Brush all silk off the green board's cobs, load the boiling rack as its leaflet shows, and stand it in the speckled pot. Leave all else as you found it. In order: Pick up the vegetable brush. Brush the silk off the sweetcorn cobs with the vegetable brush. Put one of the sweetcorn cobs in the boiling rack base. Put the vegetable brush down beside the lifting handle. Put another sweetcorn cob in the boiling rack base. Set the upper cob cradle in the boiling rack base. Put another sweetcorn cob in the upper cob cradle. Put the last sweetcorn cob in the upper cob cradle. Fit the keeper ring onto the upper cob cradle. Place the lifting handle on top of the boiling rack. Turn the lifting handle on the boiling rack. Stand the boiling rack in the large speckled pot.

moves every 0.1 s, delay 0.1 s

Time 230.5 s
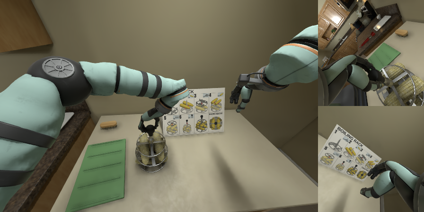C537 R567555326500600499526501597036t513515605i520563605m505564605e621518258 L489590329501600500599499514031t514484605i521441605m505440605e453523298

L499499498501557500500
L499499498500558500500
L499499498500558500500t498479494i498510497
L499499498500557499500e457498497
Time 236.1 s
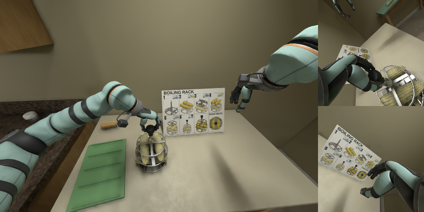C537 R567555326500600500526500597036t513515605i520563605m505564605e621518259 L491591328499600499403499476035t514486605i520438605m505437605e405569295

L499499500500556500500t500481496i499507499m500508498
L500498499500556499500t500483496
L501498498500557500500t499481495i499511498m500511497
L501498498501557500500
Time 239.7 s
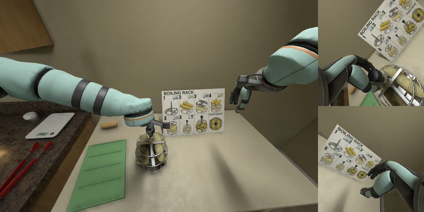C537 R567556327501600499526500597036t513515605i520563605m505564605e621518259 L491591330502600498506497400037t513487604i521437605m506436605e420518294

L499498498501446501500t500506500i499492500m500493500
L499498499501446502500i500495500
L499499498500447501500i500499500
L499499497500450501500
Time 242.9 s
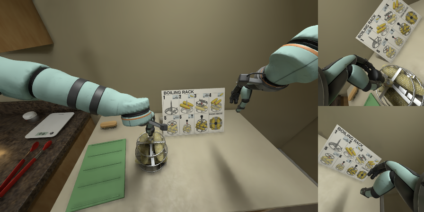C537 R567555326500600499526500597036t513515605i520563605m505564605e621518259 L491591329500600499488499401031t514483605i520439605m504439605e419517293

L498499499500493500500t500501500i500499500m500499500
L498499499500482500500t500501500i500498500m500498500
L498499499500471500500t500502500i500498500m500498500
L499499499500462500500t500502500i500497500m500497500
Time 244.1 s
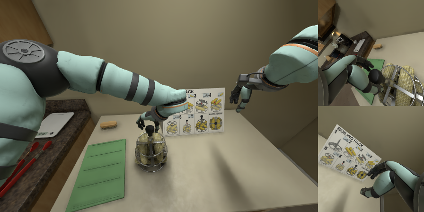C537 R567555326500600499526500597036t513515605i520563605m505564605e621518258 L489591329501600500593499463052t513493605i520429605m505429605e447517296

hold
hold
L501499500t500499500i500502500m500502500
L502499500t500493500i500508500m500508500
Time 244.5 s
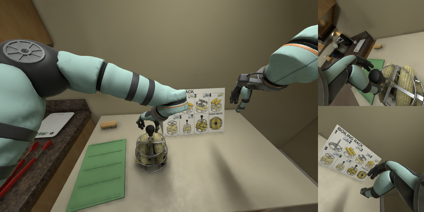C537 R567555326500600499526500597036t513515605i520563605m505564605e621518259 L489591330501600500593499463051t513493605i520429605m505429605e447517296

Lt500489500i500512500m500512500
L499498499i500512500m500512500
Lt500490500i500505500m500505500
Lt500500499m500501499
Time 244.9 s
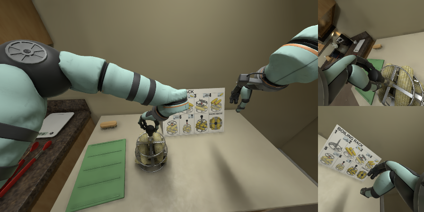C537 R567555326500600499526500597036t513515605i520563605m505564605e621518258 L490591330501600500593499463034t513485605i521439606m505438606e448517296

Lt501486497i499506498m500506497
L499499499t502474492i498513497m500513495
Lt503465487i498517495m499517493
L499499499500501500500t503467488
L499499499500507500500t503466487i497518495m500518494
L499498499500513500500
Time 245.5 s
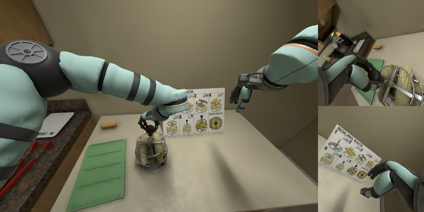C537 R567555326500600499526500597036t513515605i520563605m505564605e621518258 L490591330501600500592499462030t513483604i521441605m504439605e448517296

L499498499500515500500e491500501
L499499499500515500500i498518494
L500499499500515500500
L500499499500515500500
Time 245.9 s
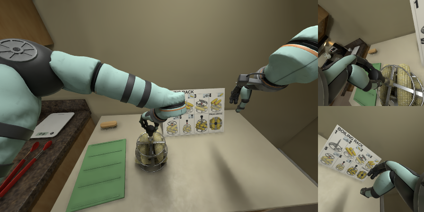C537 R567555327501600499526500597036t513515605i520563605m505564605e621518259 L490591330501600500583499444030t517483604i519440605m505440605e445516296

L500499499500516500500t497466486
L500499499500516500500t495466487
L500499499500516499500
L500499499500515499500
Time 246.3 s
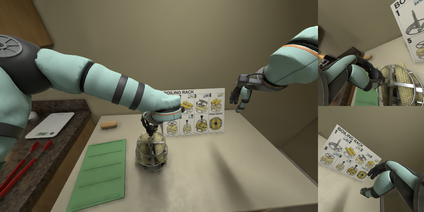C537 R567555327500600499526500597036t513515605i520563605m505564605e621518259 L490591330500600499567499426029t519482604i520440605m505440605e441515296

L499499498500509500500t493467487
L499499498
hold
Lt492468488i499517495m500516494
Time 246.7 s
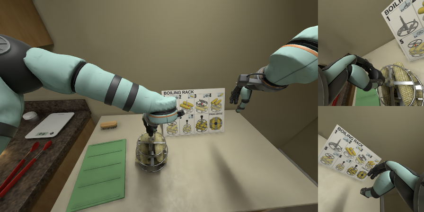C537 R567555326500600499526500597036t513515605i520563605m505564605e621518258 L491591330500600499557499418029t519483604i520440605m505440605e438514295

L499499499t497476493i499513497m500512496
Lt497491498i500504499m500504499
Lt500501500i499499500m500499500
Lt500501500i499499500
Lt499502500i499498500m500498500
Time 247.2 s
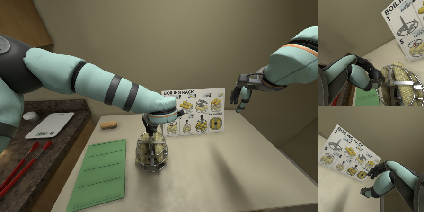C537 R567555326500600499526500597036t513515605i520563605m505564605e621518259 L491591330501600499557499418032t519484604i520439605m505439606e438515295

Lt499502500i500498500m500498500
Lt498506500i500494500m500494500
Lt496510500i500490500m500489500
Lt495511500i500488500m500488500
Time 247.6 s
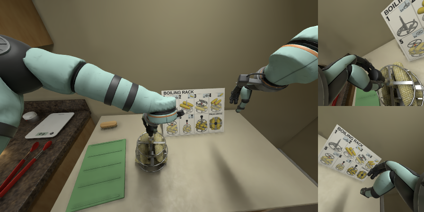C537 R567555326500600499526500597036t513515605i520563605m505564605e621518259 L491591330501600499556499417040t518488605i520435605m505435606e437515295

Lt496507500i500492500
Lt497503500
Lm500499500
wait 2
L499499499501500499500
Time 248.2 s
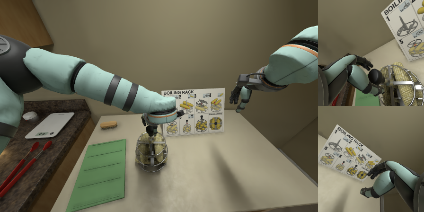C537 R567555326500600499526500597036t513515605i520563605m505564605e621518259 L491591330501600499556499417059t513497605i520425606m505425606e437515295

L498502498505497493500
L498505498510494487500
L498506498512493484500
L497507498512492484500
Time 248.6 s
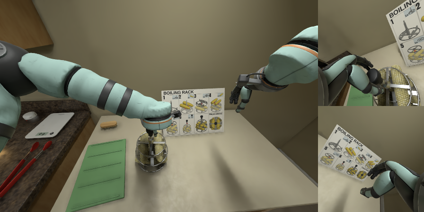C537 R567555326500600499526500597036t513515605i520563605m505564605e621518259 L491593330514599510561499421059t513496605i520425606m505425606e434516296

L498507498512492484500
L500508498512493484500
L500508498512493484500
L500508498512492483500e499509503
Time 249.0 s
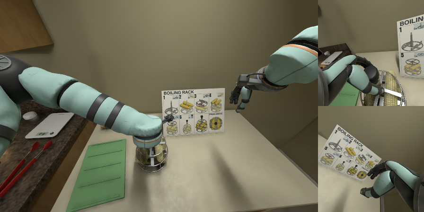C537 R567555326500600499526500597036t513515605i520563605m505564605e621518259 L492596331535589530570497428058t513496605i520425606m505425606e428522298

L500509499513492483500e508503502
L501510501513492484500e516498502
L502511501512492484500e538482497
L502512500512492484500e563469487
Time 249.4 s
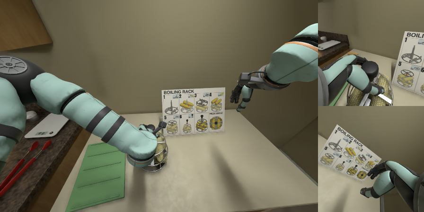C537 R567555326500600499526500597036t513515605i520563605m505564605e621518258 L493599332551570551576491436058t513496605i520425606m505425606e431523299

L501510500511492485500e574472480
L500508501508493488500e567485479
L499502501505496493500e540493486
Le514499495
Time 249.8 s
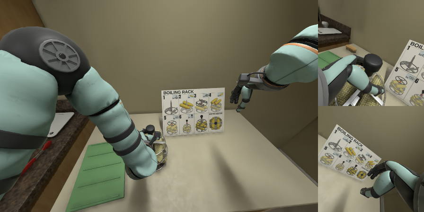C537 R567555326500600500526500597036t513515605i520563605m505564605e620518259 L493604333558550565579485441058t513496605i520425606m505425606e459513292

hold
hold
hold
hold
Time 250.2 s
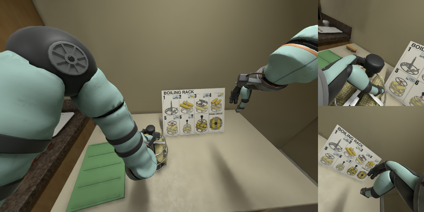C537 R567555326501600499526500597036t513515605i520563605m505564605e621518259 L493604333558549565580484442058t513496605i520425606m505425606e463513290

L501498498
L501498499
hold
hold
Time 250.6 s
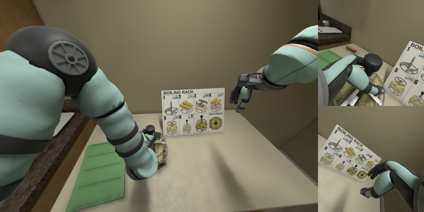C537 R567555326500600499526500597036t513515605i520563605m505564605e621518259 L494603334557549565580484442058t513496605i520425606m505425606e463513290

hold
hold
L499498497t500495500i500504500m500505500
hold
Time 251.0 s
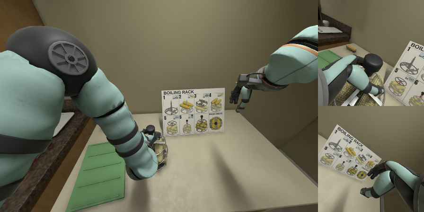C537 R567555326500600499526500597036t513515605i520563605m505564605e621518259 L494603333557549565580484442058t513496605i520425606m505425606e463513290

L498499498i500504500m500505500e497502502
Lt500496500i500504500m500505500
L499499499t499496500i500504500m500505500
Lt499496500i500504500m500506500
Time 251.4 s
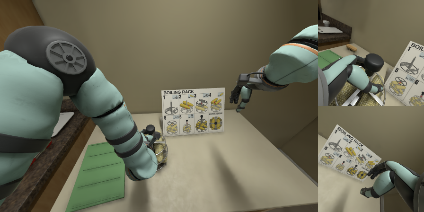C537 R567555326500600499526500597036t513515605i520563605m505564605e621518259 L493603333557549565580484442047t513491605i520430606m505432606e463513290

Lt500496500i500505500m500506500
Lt500496500i500505500m500506500
L500498498t500496500i500505500m500506500
Lt500496500i500505500m500506500
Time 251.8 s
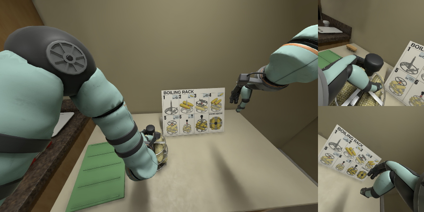C537 R567555326500600499526500597036t513515605i520563605m505564605e621518259 L494603333557549565580484442037t513487605i520436606m505439606e463513290

L499499499t500496500i500506500m500506500
Lt500495500i500506500m500506500
Lt500495500i500506500m500506500
L499497498t500495500i500506500m500506500
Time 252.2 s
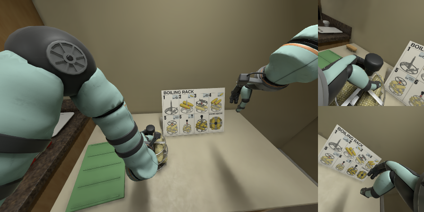C537 R567555326500600499526500597036t513515605i520563605m505564605e621518259 L494603333557549565580484442025t513482605i520443606m505446606e463513290

L499492498t500495500i500506500m500506500
L499487499t500495500i500506500m500506500
L498484500t500495500i500506500m500506500
L498484499t500494500i500506500m500506500
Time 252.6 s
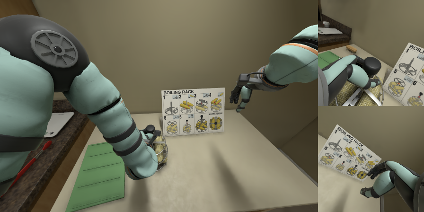C537 R567555326500600499526500597036t513515605i520563605m505564605e621518259 L494600333557549565580484442013t513477605i520449606m505453606e462510289

L499484499t500494500i500506500
L500483499t501492498i500506498m500505497
L499481497t505474490i498514494m499511493
L498479496t509461479i496521489m498516489
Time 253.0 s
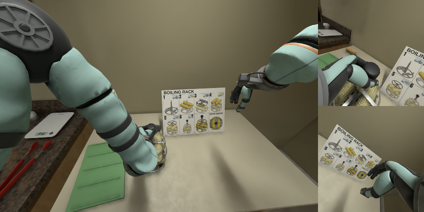C537 R567555326500600499526501597036t513515605i520563605m505564605e621518258 L494594333558549565580484442007t510475605i520452606m505457605e459506286

L498485496t510462476i495520489m498517488
Lt509469481i496518490m499517488
Lt508473484i497516492
hold
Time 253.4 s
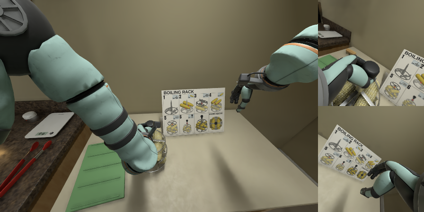C537 R567555326500600500526500597036t513515605i520563605m505564605e621518258 L494590333558549566580484442000t511464601i519458602m505460603e457502285

Lt508472483i497515493
hold
hold
hold
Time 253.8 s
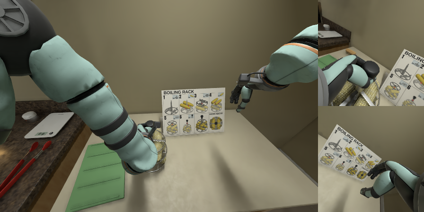C537 R567555326500600499526501597036t513515605i520563605m505564605e621518258 L494591332558548566580484442000t511464601i518457603m505460603e457502284

hold
Li497517491
hold
hold
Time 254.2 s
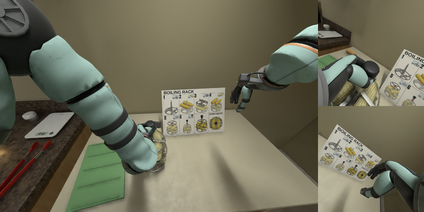C537 R567555326500600499526500597036t513515605i520563605m505564605e621518258 L494591333558548566580484442000t511464601i518458603m505460603e457502284

hold
hold
hold
hold
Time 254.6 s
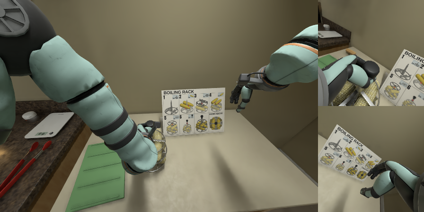C537 R567555326500600499526500597036t513515605i520563605m505564605e621518258 L494591332558548566580484442000t511464601i519458603m505460603e457502284

hold
R499488498e499492500 L499484497
R499477499e497489500 L499472497
R500472498 L500464498499502501500t507471482i497515493
R500472497 L502460498499505501500
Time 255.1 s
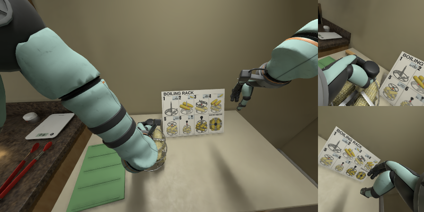C537 R567552327500600499526501597036t513515605i520563605m505564605e620517258 L494587333558548566580484442000t511464601i519458603m505460603e455500282

R499471497 L502455499499506501500
R498471498 L502455499499507501500
R498471498 L503454499500508501500
R499472498 L503454499500508501500e469488483
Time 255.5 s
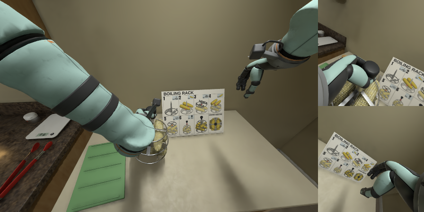C537 R567540327500600499526501597036t513515605i520563605m505564605e619513259 L496569334563549560574484435000t511464601i519457603m505460603e443490274

R499471497 L503454499499508501500e468493486
R499471497 L502455499499509501500e467498488
R499474498 L502456499500509500500e472500488
R498477498 L503457500500508500500e478501490
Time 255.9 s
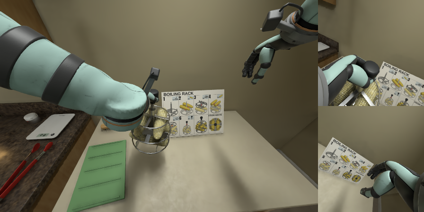C537 R567528327500600499526501597036t513515605i520563605m505564605e616509259 L498552334570550552566484426000t511464601i519457603m505460603e429486267

R498486498 L503461499500506501500e482503494
R499494498 L502467499500505501500e488502494
L501474499500505501500e493500493
L500479498e496499495
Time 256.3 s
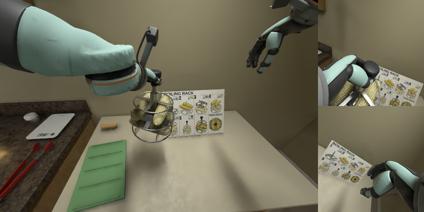C537 R567522327500600499526501597036t513515605i520563605m505564605e614507259 L501536335575549545558484420000t511464601i519458603m505460603e420486263

L499487497500502501500i497516491e499499497
Le501499499
hold
hold
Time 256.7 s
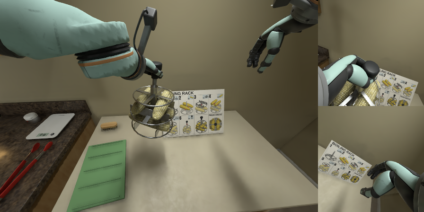C537 R567522327500600499526500597036t513515605i520563605m505564605e614507259 L501531335576549542555484418000t511464601i518459602m505460603e419486262

hold
hold
R498498497
hold
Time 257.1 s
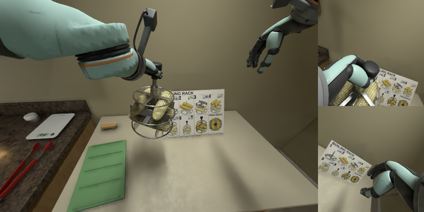C537 R567522327500600499526501597036t513515605i520563605m505564605e614507259 L501532335576549542555484418000t511464601i518459602m505460603e419486262

R498498497 Li498514493
hold
hold
hold
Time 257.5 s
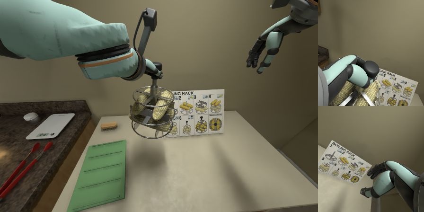C537 R567522327500600499526500597036t513515605i520563605m505564605e614507259 L501532335576549542555484418000t511464601i518458602m505460603e419486262

R499498497 B498502500
B492506500
B484512499
L495494492 B475519499
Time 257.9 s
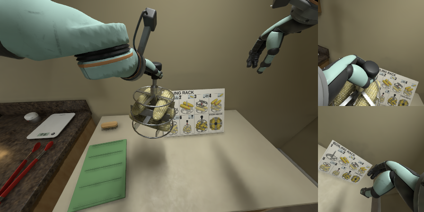C537 R567523327500600499526501597036t513515605i520563605m505564605e613507258 L501532334576550542555484418000t511464601i518458602m505460603e418486260

B467525499
B461530498
B456534498
B452536498
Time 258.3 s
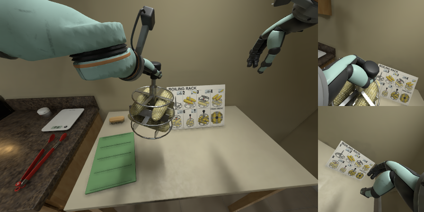C537 R566522326501600500526500597036t513515605i520563605m505564605e615507261 L500531334576549542555485418000t511464601i518458602m505460603e419486263

B449538498
B449539498
L499496498499500501500 B450539498
B451537498
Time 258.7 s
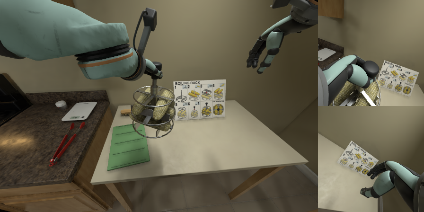C537 R567522327500600499526501597036t513515605i520563605m505564605e616507262 L501531335576549542555484418000t511464601i518458602m505460603e420486264

B455534498
B460531499
B466526499
B474520499
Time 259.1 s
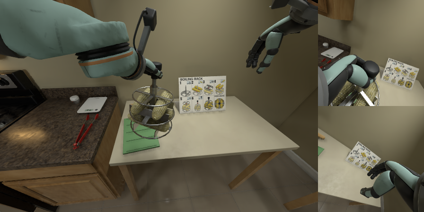C536 R567522327501600500526500597036t513515605i520563605m505564605e616507263 L501531335576549542555484418000t511464601i518458602m505460603e421486265

B482514499
B490507499
B497502500
B500503500
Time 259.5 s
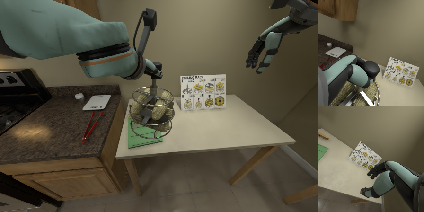C536 R567522327501600500526500597036t513515605i520563605m505564605e615507261 L501531335576549542555484418000t511464601i518458602m505460603e420486264

B501507500
B501511500
B500515500
L492495493 B500519500
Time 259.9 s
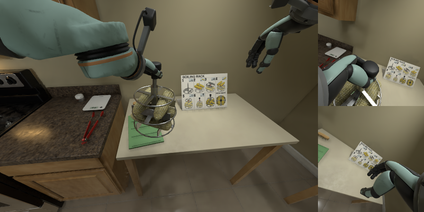C537 R566523327500600499526501597036t513515605i520563605m505564605e613507259 L500532335576550542555484418000t511464601i518458602m505460603e418486261

B500523500
B500527500
B500530500
B500533500
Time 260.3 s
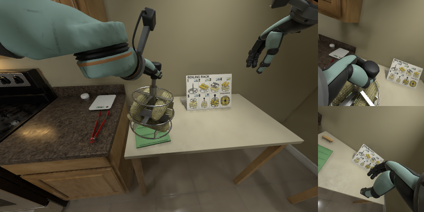C537 R567522327500600500526500597036t513515605i520563605m505564605e615507260 L501531335576549542555484418000t511464601i518458602m505460603e420486262

B500537500
B500540500
B500543500
B500547500
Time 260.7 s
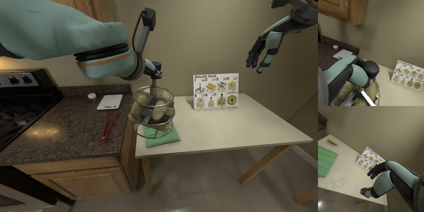C537 R567522327500600499526501597036t513515605i520563605m505564605e616507259 L500532335576550542555484418000t511464601i518458602m505460603e420486261

B500550500
B500553500
B500555500
B500557500
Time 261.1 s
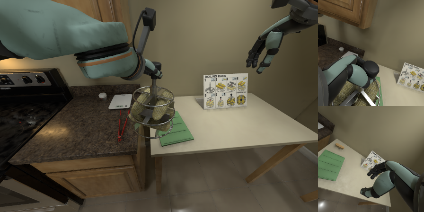C537 R567522327500600499526501597036t513515605i520563605m505564605e617507260 L501532335576549542555484418000t511464601i518458602m505460603e421486262

B500560500
B500563500
B500564500
B500566500
